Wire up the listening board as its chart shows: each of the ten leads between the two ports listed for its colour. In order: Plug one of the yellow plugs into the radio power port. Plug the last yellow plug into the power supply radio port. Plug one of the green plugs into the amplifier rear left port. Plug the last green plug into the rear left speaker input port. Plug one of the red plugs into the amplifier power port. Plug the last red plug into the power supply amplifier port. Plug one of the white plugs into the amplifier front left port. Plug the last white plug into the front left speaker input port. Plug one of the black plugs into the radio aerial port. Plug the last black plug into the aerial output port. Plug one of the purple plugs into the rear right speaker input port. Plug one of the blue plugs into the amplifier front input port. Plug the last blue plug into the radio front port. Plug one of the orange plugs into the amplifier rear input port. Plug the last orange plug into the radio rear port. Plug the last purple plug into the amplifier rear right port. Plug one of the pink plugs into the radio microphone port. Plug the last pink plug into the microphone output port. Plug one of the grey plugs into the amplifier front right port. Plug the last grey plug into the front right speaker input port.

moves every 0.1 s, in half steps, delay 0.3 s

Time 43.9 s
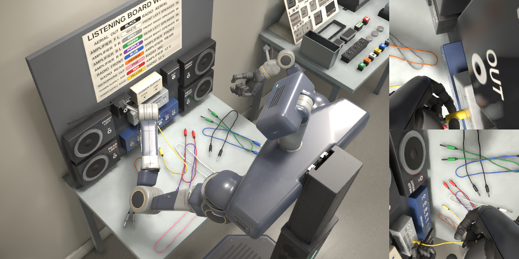C553 R541817542403500475500600500012t517527606i518566608m506544574r490540566l479539560e636837514 L461844522516545588535414538000t517464606i519442609m506455564r490457557l478459551e469827417

Lt500503500i499497500m500500502
Lr500500502
Li500501500
hold
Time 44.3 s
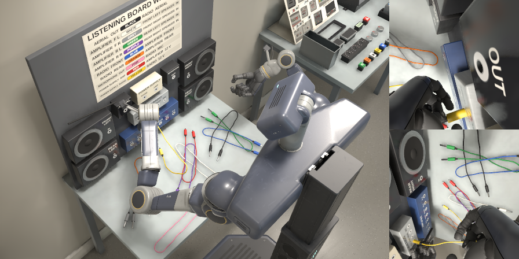C553 R541817542403500475500600500012t517527606i518566608m506544574r490540566l479539560e636837514 L461843522516545588535414538013t517472607i517433608m506457574r490460565l478461559e469827417

L502498496i500501500
L504494483
L509492471e493502479
L517496460495502507500
L523502455490506513500
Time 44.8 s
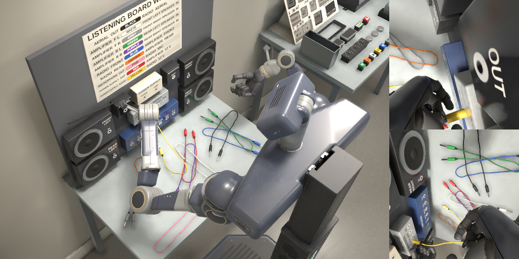C553 R541817542403500475500600500012t517527606i518566608m506544574r490540566l479539560e636837514 L461843522516545588535414538013t517472606i517433608m506456574r490460566l478461559e469827417

L526518467485510522500
L526532479481510528500
L527540493479512529500
L524542499479512529500
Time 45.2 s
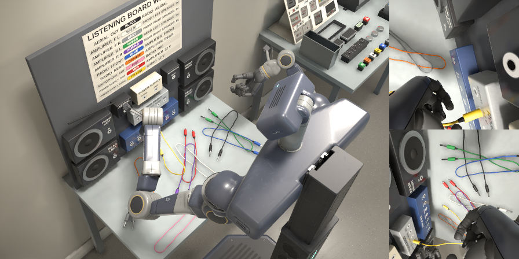C553 R541817541403500475500600500012t517527606i518566608m506544574r490540566l479539560e636837514 L465843514515549586540417540013t517472606i517433608m506456574r490460566l478461559e468828412

L521544506480510531500e502486530
L519544508480510531500e502484534
L519544510480512531500e507486537
L519544510481512528500e511490539
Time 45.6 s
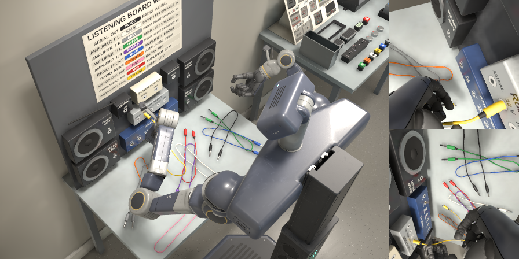C553 R541817542403500475500600500012t517527606i518566608m506544574r490540566l479539560e636837514 L470852512510564576560435547013t517472606i517433608m506456574r490460566l478461559e469828415

L517544510481512528500
L517544510481514530500
L517544510481514530500
L517546508481512530500
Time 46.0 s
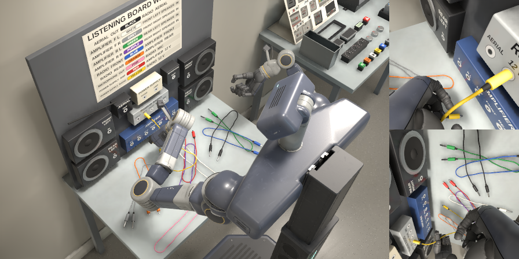C553 R541817542403500475500600500012t517527606i518566608m506544574r490540566l479539560e636837514 L474863514500576565576458549013t517472606i517433608m506456574r490460566l478461559e470825423

L515546508481514530500
L513548507481514528500e529498539
L508552503485512526500e528502533
L504550500488510522500e527508523
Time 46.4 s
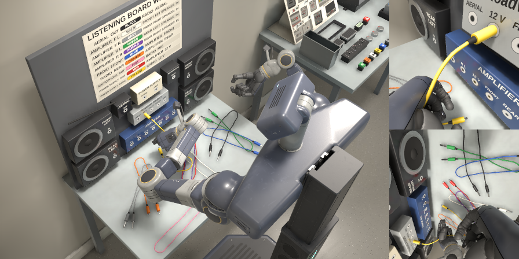C553 R541817542403500475500600500012t517527606i518566608m506544574r490540566l479539560e636837514 L477874516486584552589487544013t517472606i517433608m506456574r490460566l478461559e477825434

L502532496493506511500
L500510496498502504500
hold
hold
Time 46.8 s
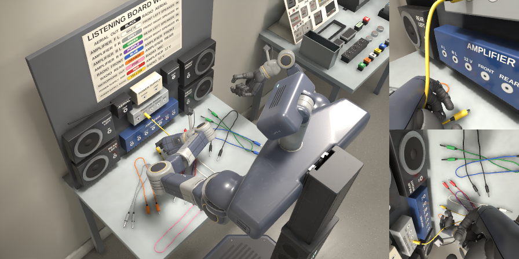C553 R541817542403500475500600500012t517527606i518566608m506544574r490540566l479539560e636837514 L478884517476586545593507537013t517472606i517433608m506456574r490460566l478461559e481825438

hold
hold
L500498500
hold
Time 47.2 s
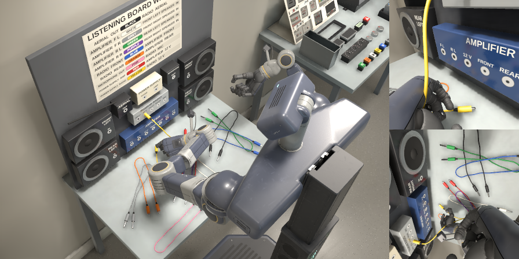C553 R541817542403500475500600500012t517527606i518566608m506544574r490540566l479539560e636837514 L478886517474586544593509536013t517472606i517433608m506456574r490460566l478461559e482826438

hold
hold
hold
hold
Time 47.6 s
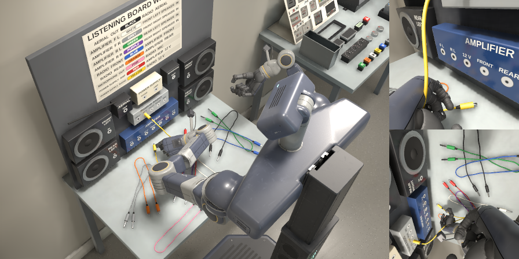C553 R541817542403500475500600500012t517527606i518566608m506544574r490540566l479539560e636837514 L478886517475586544593509536013t517472606i517433608m506456574r490460566l478461559e482826439

hold
L500500498
hold
hold
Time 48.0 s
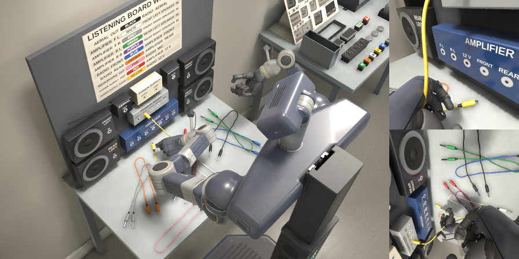C553 R541817542403500475500600500012t517527606i518566608m506544574r490540566l479539560e636837514 L478886517475586544593509536013t517472606i517433608m506456574r490460566l478461559e482826439

hold
hold
hold
hold
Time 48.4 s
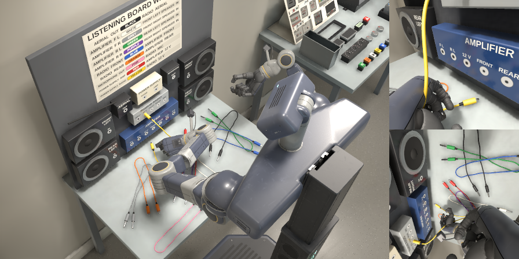C553 R541817542403500475500600500012t517527606i518566608m506544574r490540566l479539560e636837514 L478886517475586544593509536013t517472606i517433608m506456574r490460566l478461559e482826439

hold
hold
hold
hold
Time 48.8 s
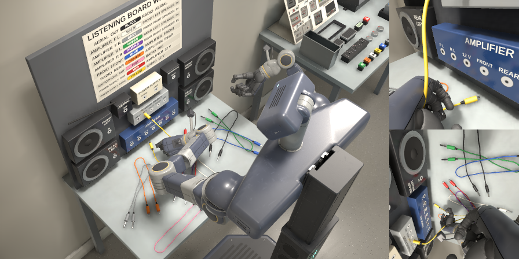C553 R541817542403500475500600500012t517527606i518566608m506544574r490540566l479539560e636837514 L478886517475586544593509536013t517472606i517433608m506456574r490460566l478461559e482826439

hold
hold
hold
hold
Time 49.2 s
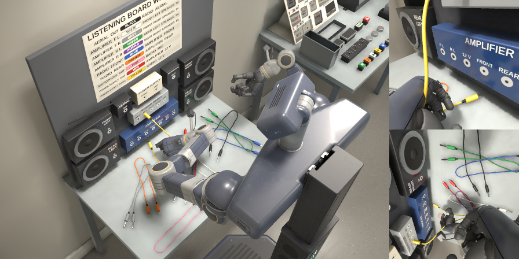C553 R541817542403500475500600500012t517527606i518566608m506544574r490540566l479539560e636837514 L478886517475586544593509536013t517472606i517433608m506456574r490460566l478461559e482826439

hold
hold
hold
hold
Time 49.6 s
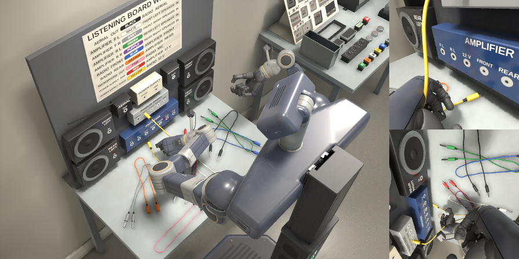C553 R541817542403500475500600500012t517527606i518566608m506544574r490540566l479539560e636837514 L478886517475586544593509536013t517472606i517433608m506456574r490460566l478461559e482826439

hold
hold
hold
hold
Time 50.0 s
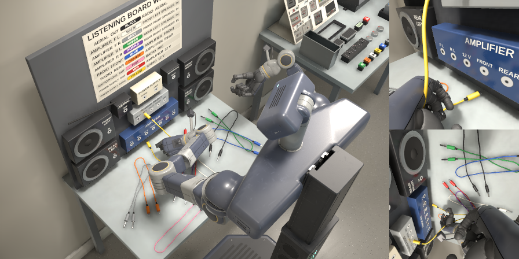C553 R541817542403500475500600500012t517527606i518566608m506544574r490540566l479539560e636837514 L478886517475586544593509536013t517472606i517433608m506456574r490460566l478461559e482826439

L468516504502506496500
L436534508503514492500
L432542506503516490500
L444542507503514492500e483502476
